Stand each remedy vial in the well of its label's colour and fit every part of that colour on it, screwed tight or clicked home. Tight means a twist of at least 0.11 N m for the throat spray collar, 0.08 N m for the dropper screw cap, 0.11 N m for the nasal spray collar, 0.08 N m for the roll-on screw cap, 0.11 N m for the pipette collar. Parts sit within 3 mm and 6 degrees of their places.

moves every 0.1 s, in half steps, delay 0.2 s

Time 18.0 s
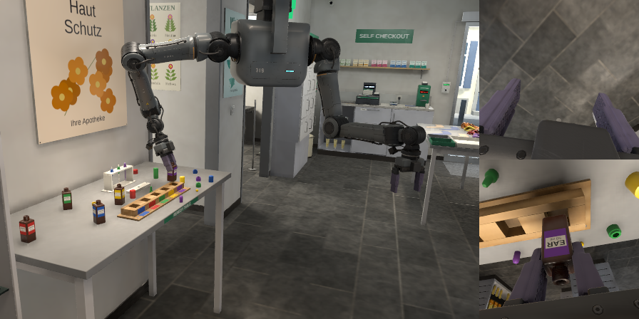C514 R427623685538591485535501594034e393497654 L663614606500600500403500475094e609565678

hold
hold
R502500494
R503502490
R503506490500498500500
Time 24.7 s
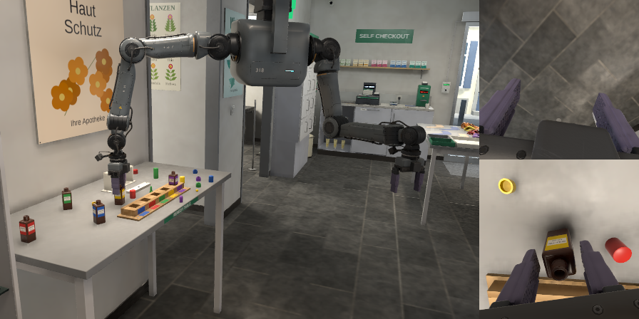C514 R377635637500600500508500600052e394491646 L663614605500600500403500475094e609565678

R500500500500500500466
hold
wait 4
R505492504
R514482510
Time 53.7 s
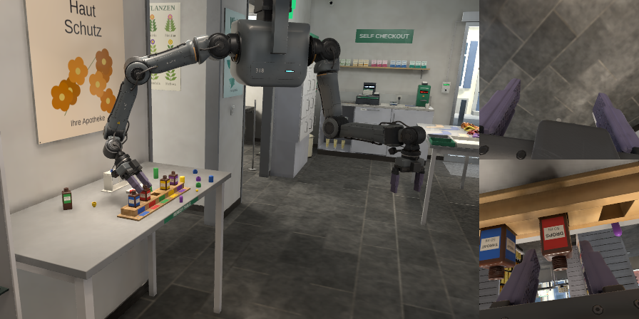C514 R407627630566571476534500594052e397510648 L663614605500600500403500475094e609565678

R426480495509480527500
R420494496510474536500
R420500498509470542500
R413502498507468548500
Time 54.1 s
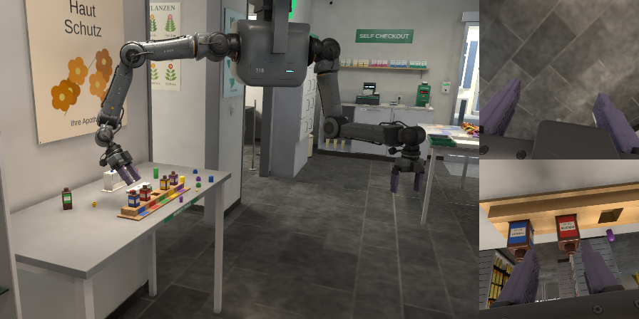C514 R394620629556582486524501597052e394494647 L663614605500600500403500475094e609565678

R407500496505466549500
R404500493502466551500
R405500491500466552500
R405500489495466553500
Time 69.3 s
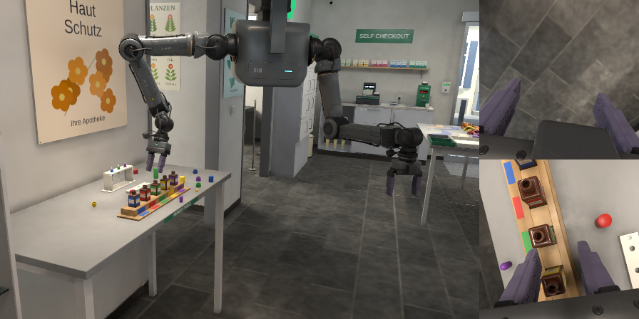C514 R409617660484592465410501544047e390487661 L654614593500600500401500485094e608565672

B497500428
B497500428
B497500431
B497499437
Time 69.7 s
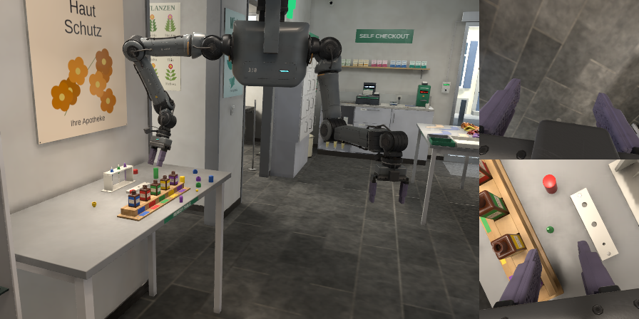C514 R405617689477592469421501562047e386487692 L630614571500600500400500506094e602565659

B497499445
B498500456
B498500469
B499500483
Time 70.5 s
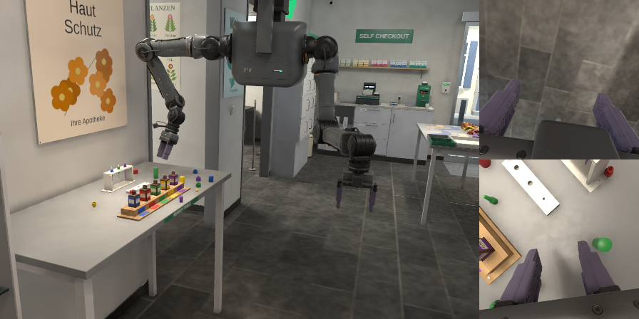C514 R407617720470592475437501578047e390487731 L599614554500600500404500529094e591565644

hold
hold
R491500495500500500486
R478498490501500498500
R458496480504496495500
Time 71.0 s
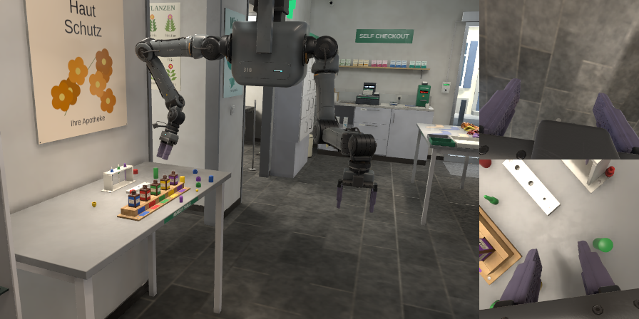C514 R407617719470592475437501578047e390487731 L599614554500600500404500529094e591565644

R441496473509494492500
R425496466512492487500
R417494462516490482500
R413492462518490480500
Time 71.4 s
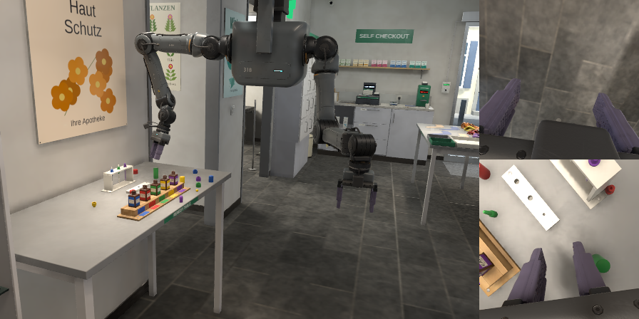C514 R396617714475594478435500576033e390480730 L599614554500600500404500529094e591565644

R411492462520490481500
R414492461520488483500
R415492461519488485500
R423496465517492486500
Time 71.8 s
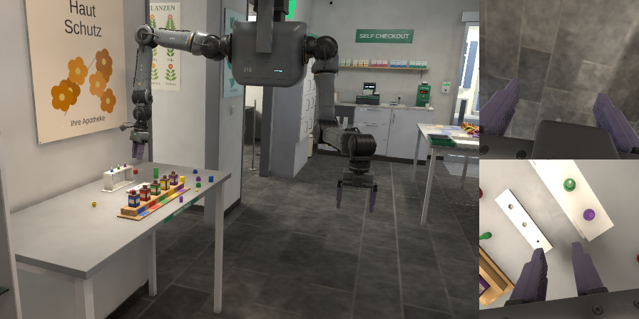C514 R377615706490599489429500570033e390472730 L599614554500600500404500529094e591565644

R434502470512494489500
R457510481
R479514492502500499500
R492510498502500501500
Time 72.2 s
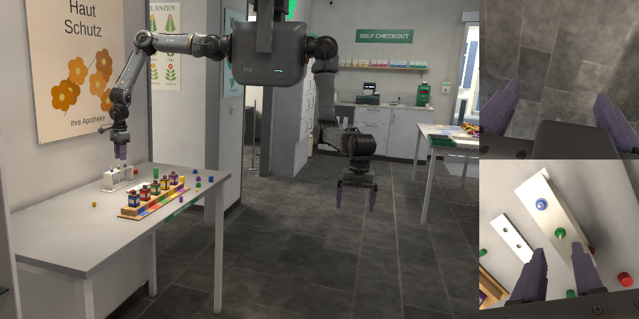C514 R361615698500600499425501566033e389479727 L599614554500600500404500529094e591565644

hold
hold
R500500500
R500502500
R500510500
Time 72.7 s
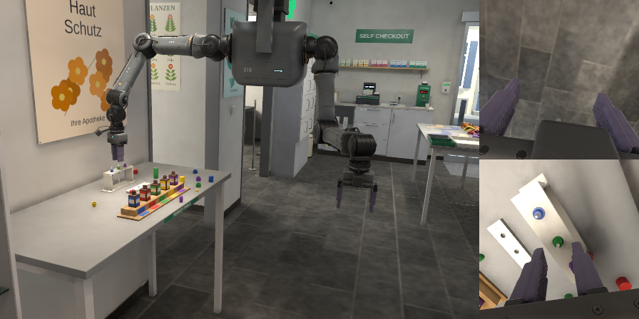C514 R359616698500600500425500566033e389483726 L599614554500600500404500529094e591565644

R500520500
R501532498
R501540498
R502534499
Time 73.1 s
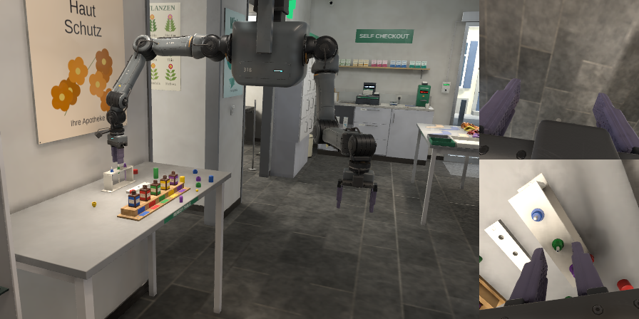C514 R359621697500600500425500566033e388487726 L599614554500600500404500529094e591565644

R502520499
R500508500
hold
hold
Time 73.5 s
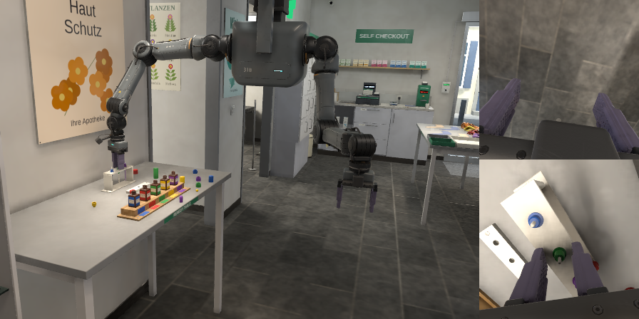C514 R359626697500600500425500566033e389492725 L599614554500600500404500529094e591565644

R500500500500500500467
hold
hold
hold
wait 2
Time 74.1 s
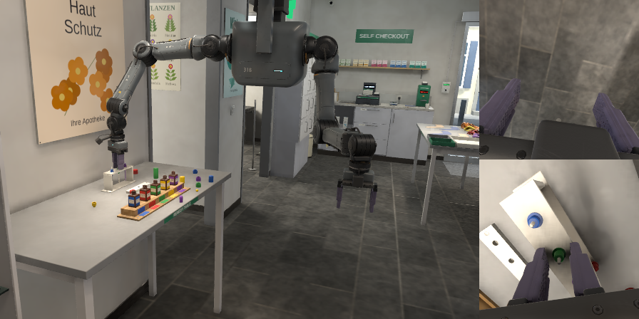C514 R359626697500600500425500566021e389492725 L599614554500600500404500529094e591565644

hold
hold
R498488499
R500476500
R500458500
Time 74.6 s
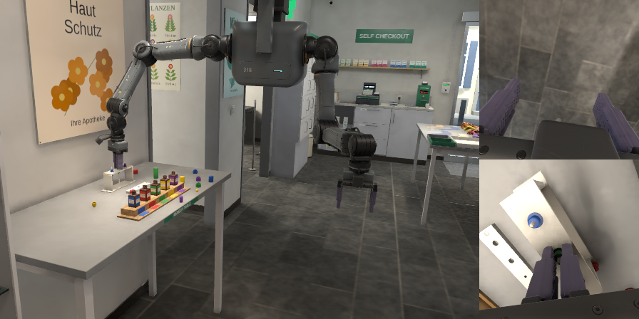C514 R359625697500600500425500566010e389491725 L599614554500600500404500529094e591565644

R500444500
R498428499
R503424497
R514436487
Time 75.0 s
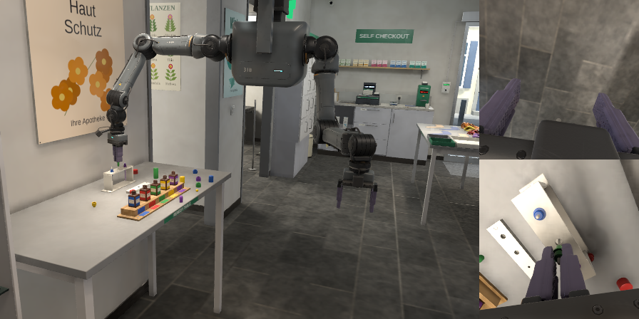C514 R359613697500600500425500566010e389480727 L599614554500600500404500529094e591565644

R531456473
R551474454
R568484438
R576492432
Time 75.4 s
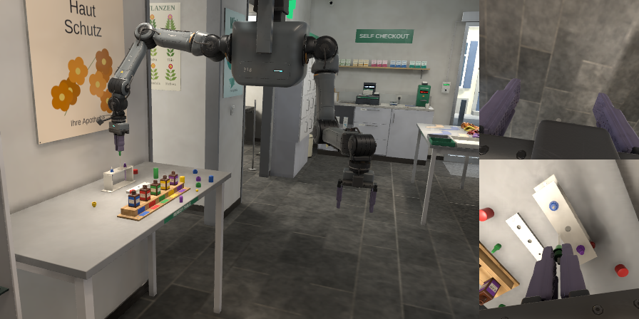C514 R366602691500600500425500566010e390471728 L599615554500600500404500529094e591565644

R578496431
R579498429
R579496429
R576496430
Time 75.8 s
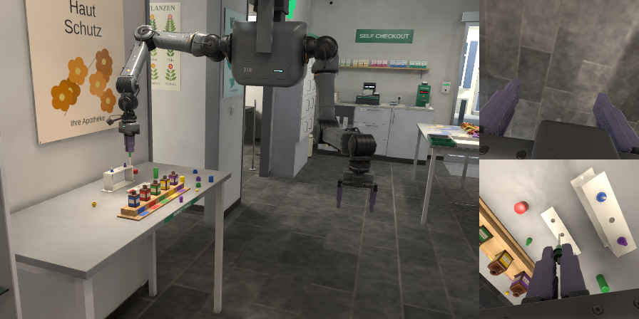C514 R381601678500600500425500566010e389474727 L599614554500600500404500529094e591565644

R576496430
R578498431
R578498431
R570504437
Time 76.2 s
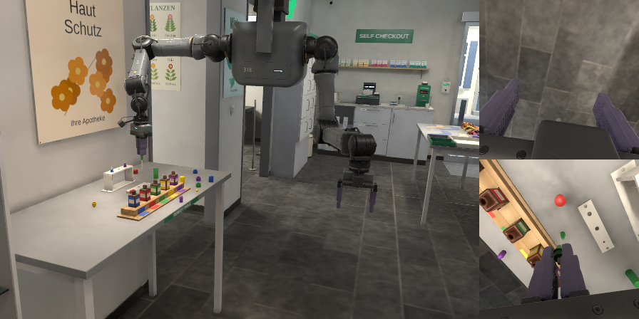C514 R400600661500600500425500566010e388490722 L599614554500600500404500529094e591565644

R559510448e505564456
R537514465
R518516482
R507512496
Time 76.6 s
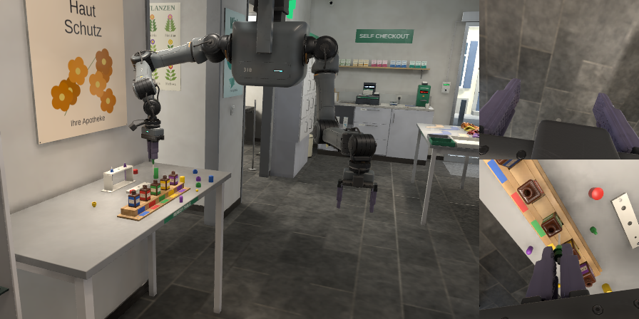C514 R412601649500600500425500566010e389504713 L599614554500600500404500529094e591565644

hold
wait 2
R500502500
R499504498
R499510496
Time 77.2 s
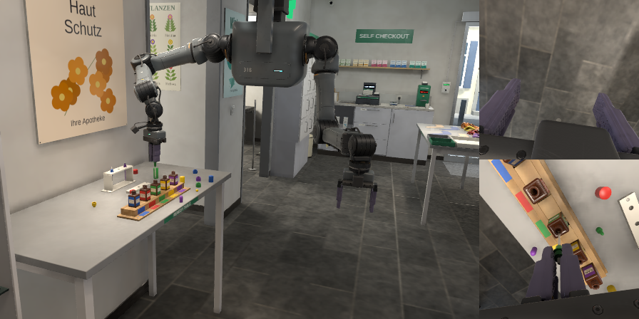C514 R413603648500600500425500566010e389506712 L599614554500600500404500529094e591565644

R501520496
R500534500
R500542500
R502546501
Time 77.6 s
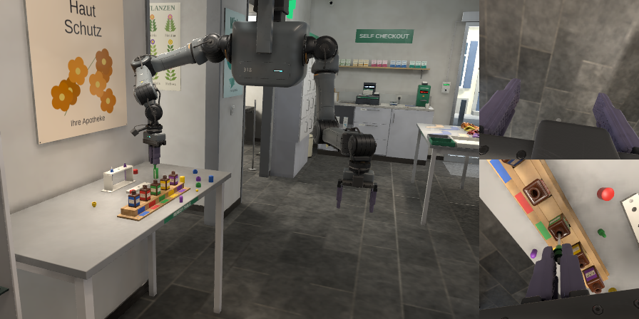C514 R413606648500600500425500566010e389508711 L599614554500600500404500529094e591565644

R500548500
R500546500
R500542500
R500530500
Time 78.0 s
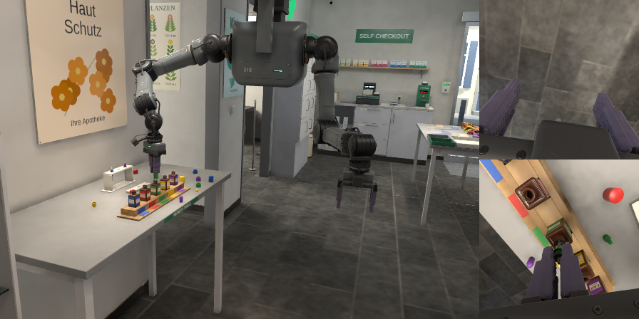C514 R413617648500600500425500566010e391513710 L599614554500600500404500529094e591565644

R500518500
hold
R500502500
hold
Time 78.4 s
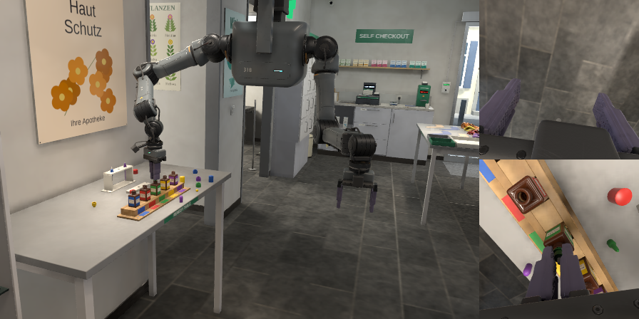C514 R413623648500600500425500566010e392516709 L599614554500600500404500529094e591565644

hold
R500500500
R500502500
R500504500
R500504500500500500514
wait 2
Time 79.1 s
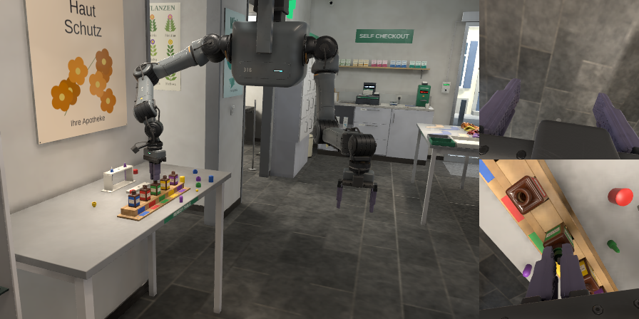C514 R413623648500600500425500566010e392517709 L599614554500600500404500529094e591565644

hold
hold
hold
R500488500500500500516
R501474502500498500500
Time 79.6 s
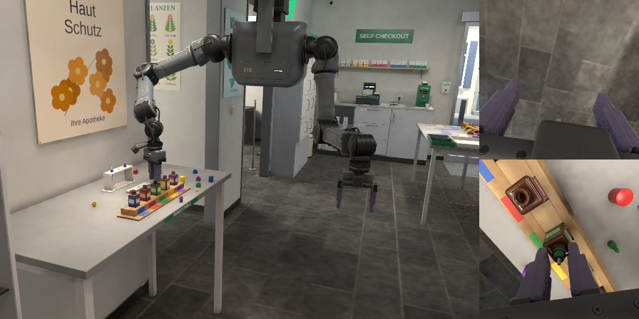C514 R413623648500600500425500566024e393517709 L599614554500600500404500529094e591565644

R509466511500492500500
R518466526500484500500
R536482550500468500500
R550498571502452501500
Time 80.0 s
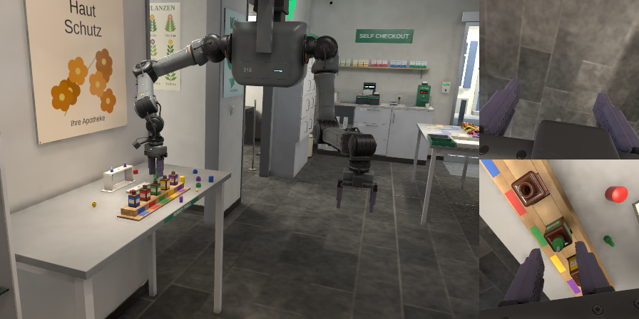C514 R415618650500600500422500563040e391514710 L599614554500600500404500529094e591565644

R560510582502442501500
R562514587501436498500
R564516587501434498500
R562518587500434500500
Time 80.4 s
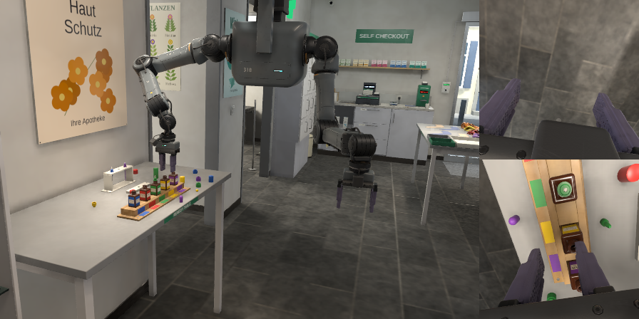C514 R426617665499600500404499529040e390508716 L599614554500600500404500529094e591565644

R561526584500436500500
R560534582501436498500
R558544579501434498500
R555548576498436499500
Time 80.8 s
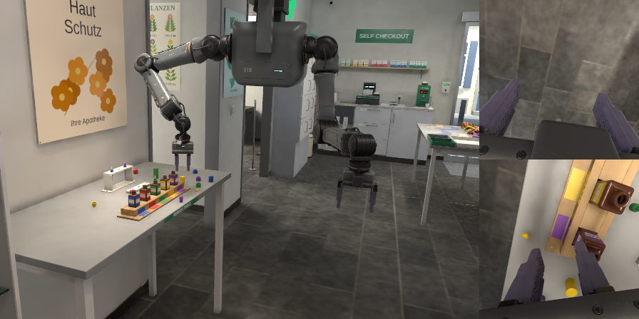C514 R441624686500600501404500473040e391507723 L599614554500600500404500529094e591565644

R549550568498450499500
R540548555500466500500
R525538534500482500500
R513526518
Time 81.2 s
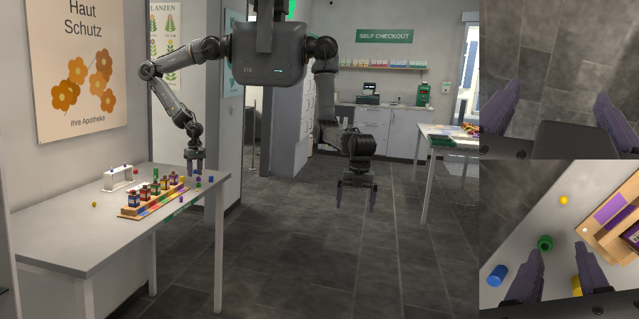C514 R451633700500600500419500441040e394512726 L599615554500600500404500529094e591565644

hold
R502504501
hold
R500500500
